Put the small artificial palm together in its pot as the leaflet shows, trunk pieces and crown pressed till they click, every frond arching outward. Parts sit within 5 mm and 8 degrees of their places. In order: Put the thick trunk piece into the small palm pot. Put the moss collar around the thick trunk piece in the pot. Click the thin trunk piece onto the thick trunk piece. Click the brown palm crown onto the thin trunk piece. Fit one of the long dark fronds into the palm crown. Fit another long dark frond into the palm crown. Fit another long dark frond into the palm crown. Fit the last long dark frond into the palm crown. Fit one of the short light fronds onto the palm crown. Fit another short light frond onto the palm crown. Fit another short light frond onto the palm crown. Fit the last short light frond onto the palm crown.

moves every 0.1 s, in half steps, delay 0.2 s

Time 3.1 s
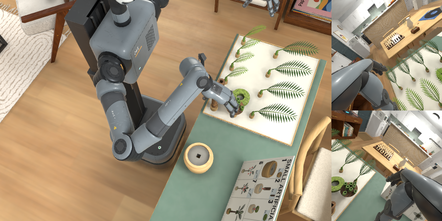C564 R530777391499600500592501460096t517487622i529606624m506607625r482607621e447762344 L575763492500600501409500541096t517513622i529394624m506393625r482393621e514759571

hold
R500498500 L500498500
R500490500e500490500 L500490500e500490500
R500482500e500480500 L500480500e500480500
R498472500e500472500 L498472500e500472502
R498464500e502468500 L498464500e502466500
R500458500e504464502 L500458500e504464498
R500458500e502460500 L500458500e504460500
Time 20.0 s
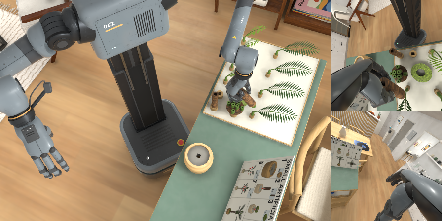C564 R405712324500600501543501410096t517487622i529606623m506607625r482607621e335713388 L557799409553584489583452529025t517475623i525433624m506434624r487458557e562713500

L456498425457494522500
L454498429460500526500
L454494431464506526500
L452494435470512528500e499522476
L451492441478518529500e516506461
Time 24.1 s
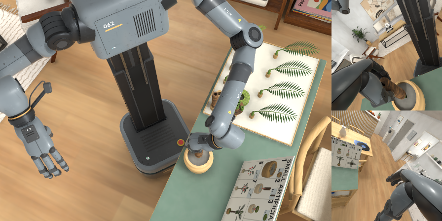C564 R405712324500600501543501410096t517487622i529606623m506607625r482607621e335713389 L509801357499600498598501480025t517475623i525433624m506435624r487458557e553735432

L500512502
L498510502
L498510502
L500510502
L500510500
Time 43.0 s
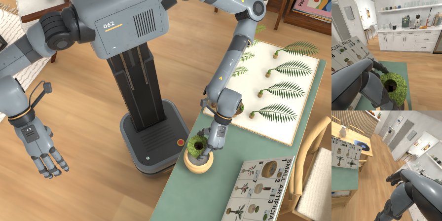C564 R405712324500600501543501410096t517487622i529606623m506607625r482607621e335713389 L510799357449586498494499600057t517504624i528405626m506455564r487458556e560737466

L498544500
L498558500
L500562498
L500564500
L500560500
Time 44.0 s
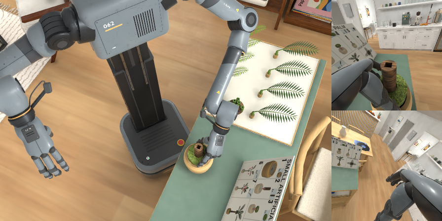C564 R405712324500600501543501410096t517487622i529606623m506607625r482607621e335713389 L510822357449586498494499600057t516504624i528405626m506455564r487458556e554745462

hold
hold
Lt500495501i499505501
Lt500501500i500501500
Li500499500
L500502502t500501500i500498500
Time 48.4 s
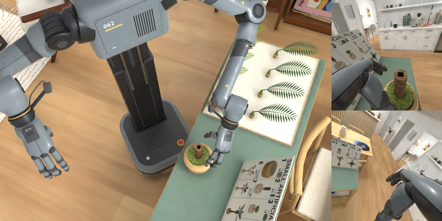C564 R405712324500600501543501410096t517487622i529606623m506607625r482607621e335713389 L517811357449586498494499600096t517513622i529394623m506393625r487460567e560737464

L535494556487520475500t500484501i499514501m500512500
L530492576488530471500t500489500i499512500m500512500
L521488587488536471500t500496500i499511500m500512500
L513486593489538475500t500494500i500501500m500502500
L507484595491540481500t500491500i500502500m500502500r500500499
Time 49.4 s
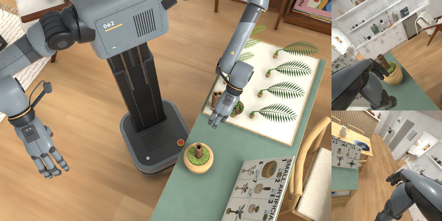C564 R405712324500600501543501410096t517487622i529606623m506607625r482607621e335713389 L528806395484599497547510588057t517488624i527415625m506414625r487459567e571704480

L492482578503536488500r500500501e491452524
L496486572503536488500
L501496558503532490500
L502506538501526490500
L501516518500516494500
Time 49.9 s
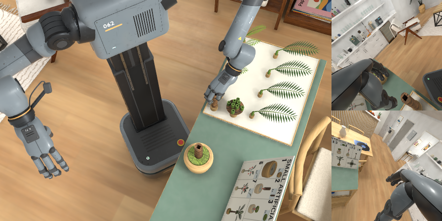C564 R405712324500600501543501410096t517487622i529606623m506607625r482607621e335713389 L529801417496600499574504567057t517490624i527416625m506416625r487460566e570685484

L500524504502506498500
L500520500
hold
L500500500
hold
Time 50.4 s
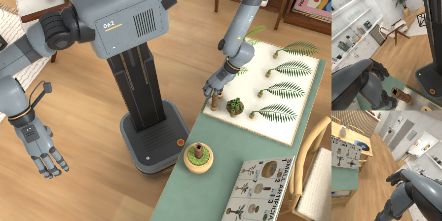C564 R405712324500600501543501410096t517487622i529606623m506607625r482607621e335713389 L529805422501600500582500557057t517490624i527416625m506417625r487460566e570686484

L500500500t500499500i500501500m500501500
L502518502t500498500
L506542504t500492500i500503500m500504500r500500499
L506554502t500498500i500502500m500502500r500500501
L504556502t500494499i500504499m500504499r500500499
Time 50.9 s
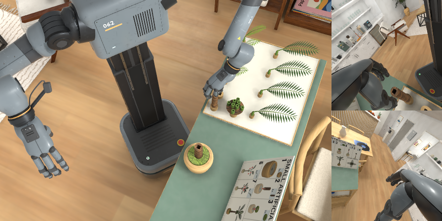C564 R405712324500600501543501410096t517487622i529606623m506607625r482607621e335713389 L529807423501600500582500557056t517489624i527417625m506417625r487460566e570687483

L502548502t500502500i500501500m500499500r500500501
L502536502m500499500
L500520500
Lt500502500i500499500
hold
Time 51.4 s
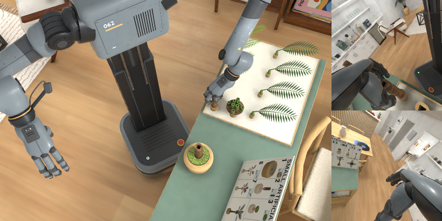C564 R405712324500600501543501410096t517487622i529606623m506607625r482607621e335713389 L530820423500600500582500557050t517486624i527420625m506419624r487460567e572697479

Lt500499500i500501500m500501500
Lt500493500i499507500m500507500
Lt500488500i499512500m500512500
Lt500488500i499512500m500512500
Lt500489500i499512500m500512500
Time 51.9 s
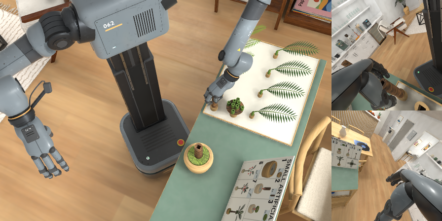C564 R405712324500600501543501410096t517487622i529606623m506607625r482607621e335713389 L530821423501600500582500557045t517484624i526423625m506423625r487460567e572698478

Lt500491500i499506500m500505500
Lt500496500i499506500m500505500
Lt500499499i500502499m500501499
Lt501492497i500506498m500505498r500500498
Lt502484495i499508497m500507497r500500497
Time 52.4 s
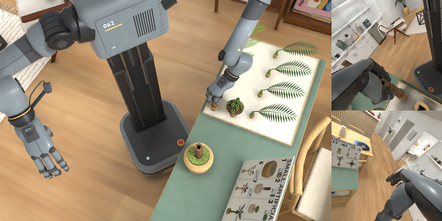C564 R405712324500600501543501410096t517487622i529606623m506607625r482607621e335713389 L530821423501600500582500557022t517473624i525435625m506435625r487460567e572698478

Lt502481494i499509497m500508497
Lt502481494i499510497m500509497r500500497
Lr500500497
Lr500500497
Lr500500497
hold
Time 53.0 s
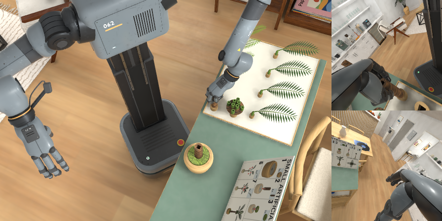C564 R405712324500600501543501410096t517487622i529606623m506607625r482607621e335713389 L530821423501600500582500557019t517471623i525436624m506436624r487460563e572698478

L500496500r500500497
L500492500
L500488500
L500488500r500499499
L500488500
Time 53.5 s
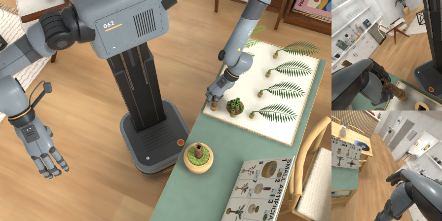C564 R405712324500600501543501410096t517487622i529606623m506607625r482607621e335713389 L530820423500600500582500557019t517471623i525436624m506436624r487460559e572698479

L502488500
L502488500r500499499
L500488500
L500488500
L500488500
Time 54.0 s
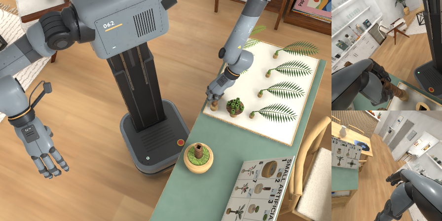C564 R405712324500600501543501410096t517487622i529606623m506607625r482607621e335713389 L530817423501600500582500557019t517471623i525436624m506436624r487459557e571695480

L498488500
L498488498
hold
L500498500
hold
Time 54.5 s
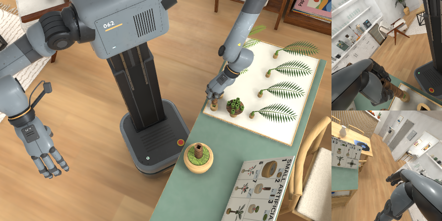C564 R405712324500600501543501410096t517487622i529606623m506607625r482607621e335713389 L530814423501600500582500557019t517471623i525436624m506436624r487458557e571693481

hold
L498488500
L498478498498500498500
L497478490492500496500
L491484481486500497500
L488486471480502499500
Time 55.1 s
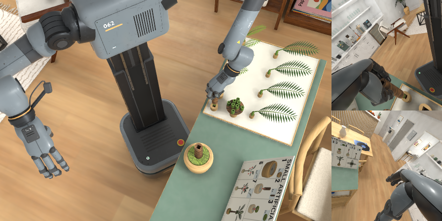C564 R405712324500600501543501410096t517487622i529606623m506607625r482607621e335713389 L530811422502600499582499557019t517471623i525436624m506436624r487458557e571691482

L484486463476502499500
Re500500498 L480486459474504501500e503504486
Re498500498 L478486459474506505500e508494462
L481480453474508507500e509490450
L479478453473512509500e508494456
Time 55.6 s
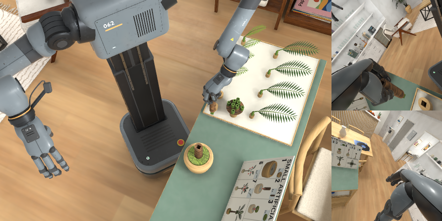C564 R405712324500600501543501410096t517487622i529606623m506607625r482607621e335713389 L525806411501597476584512553019t517471623i525436624m506436624r487458557e571690480

L475476454473518511500e506502458
L477474455473520511500
L477470453475524511500e504508462
L477466453477530513500e504510466
L475462452479536513500e502510458
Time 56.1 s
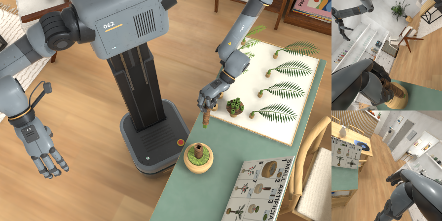C564 R405712324500600501543501410096t517487622i529606623m506607625r482607621e335713388 L519800398489589456589529536019t517471623i525436624m506436624r487458557e573690470

L475458450481542511500e501502446
L475454445486550507500e498500432
L475452443490556501500e494494424
L477446439494560496500e487484411
L482440437499562488500e476472398
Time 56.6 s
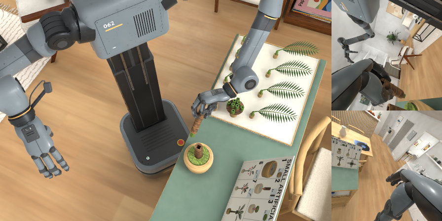C564 R405712324500600501543501410096t517487622i529606623m506607625r482607621e335713388 L511788384462579452591540494019t517471623i525436624m506436624r487458557e573691457

L484436435503562478500e466464396
L484436435506560470500e454456395
L485440439508556462500
L487446445510552457500e430450400
L487458453511546455500e427464412
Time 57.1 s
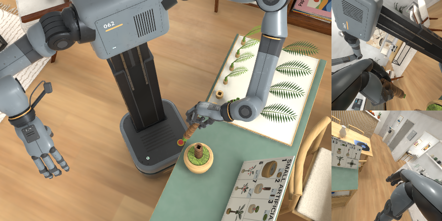C564 R406712324500600501543501410096t517487622i529606623m506607625r482607621e335713389 L507771367460590481577522440019t517471623i525436624m506436624r487458557e562680425

L486472461511540455500e422470421
L489486473508532458500e427478436
L493498486508524466500e444492455
L496512494505514480500t501483495m500510496r500499500e469508474
L500520498500506492500e491518487
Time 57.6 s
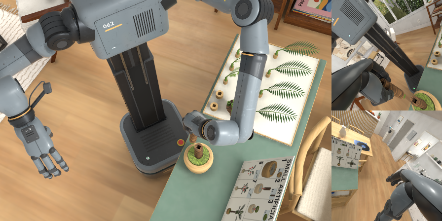C564 R405712324500600501543501410096t517487622i529606623m506607625r482607621e335713389 L506765358492600498558503419019t517471623i525436624m506436624r487458557e547673408

L502516502
L502504502500500500500
L500500502
hold
hold
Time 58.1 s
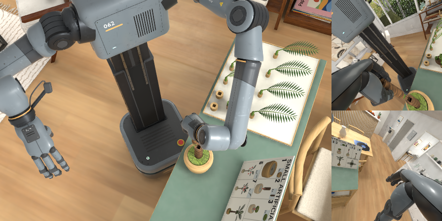C564 R406712324500600501543501410096t517487622i529606623m506607625r482607621e335713389 L506768358498600500555501416019t517471623i525437624m506436624r486457557e543676404

hold
L512506495
L523514491
L518518495
L510518497
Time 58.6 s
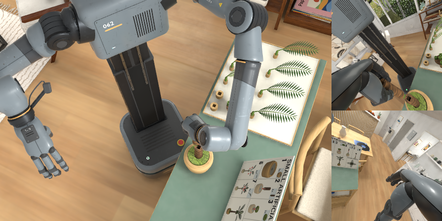C564 R405712324500600501543501410096t517487622i529606623m506607625r482607621e335713389 L507769357498600500555501416019t517471623i525437624m506436624r486457557e543676404

L504516498
L500514500
hold
hold
hold
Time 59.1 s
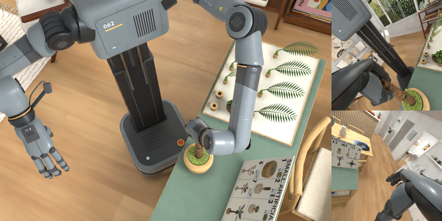C564 R405712324500600501543501410096t517487622i529606623m506607625r482607621e335713389 L509773356498600500555501416019t517471623i525437624m506436624r486457557e543680403

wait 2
L500502502
L500506502
L500510500
L500512500
L500512500
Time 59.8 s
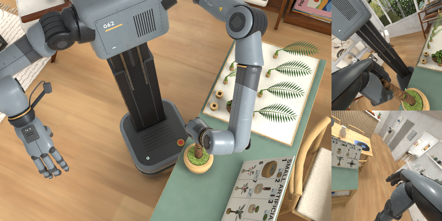C564 R405712324500600501543501410096t517487622i529606623m506607625r482607621e335713389 L509774357498600500555501416019t517471623i525437624m506436624r486457557e543680403

L500510500
L500510500
L500510500
L500510500
L500510500
